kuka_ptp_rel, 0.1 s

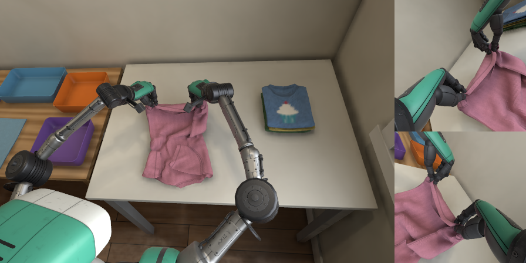R joints -44 131 70 73 119 -49 -20, 728 -239 900, 14 10 -99, 80 58 17, 1, tips 16 39 125, 23 53 126, 4 55 125, -13 48 121, -28 49 109. L joints 112 10 -70 65 62 -65 25, 726 -72 904, 16 -8 -98, -85 50 -18, 0, tips 15 -40 125, 22 -51 126, 3 -48 125, -13 -47 122, -28 -49 110. Torso joints 80. Base. Camera 123 -348 1642, 54 11 -84, 7 -99 -9

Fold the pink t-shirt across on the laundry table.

R: PTP_REL {A1 0.12, A2 -0.13, A3 -0.02, A4 0.21, A5 -0.07, A6 0.01, A7 0.10}
R: GRIP(0.0)
L: PTP_REL {A1 0.04, A2 0.07, A3 0.00, A4 0.21, A5 -0.04, A6 -0.07, A7 0.13}
